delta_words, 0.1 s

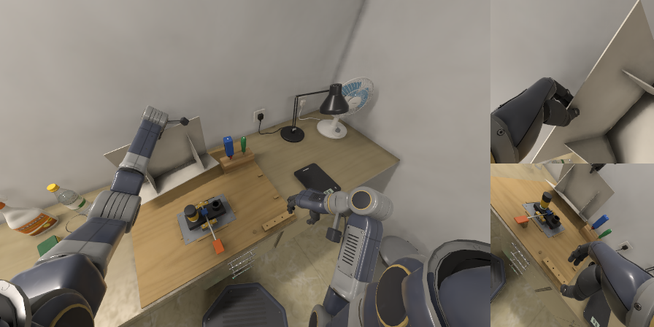R 189 574 251, 0 100 0, -76 0 65, 50, tips 15 14 125, 24 79 125, 6 80 126, -10 40 66, -21 39 60. L -390 526 601, -33 94 5, 36 18 -92, 0, tips 17 -41 124, 22 -54 126, 5 -51 126, -12 -48 121, -28 -49 110. Base. Head -4 50. Camera 838, 0 77 64, 100 0 0

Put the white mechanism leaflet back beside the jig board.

R right 0 close 1t500500500i500500500r500500500l499500500 L near 1 tipaway 0t499466481i497523488m500509495r500503499l500500500 B500500500
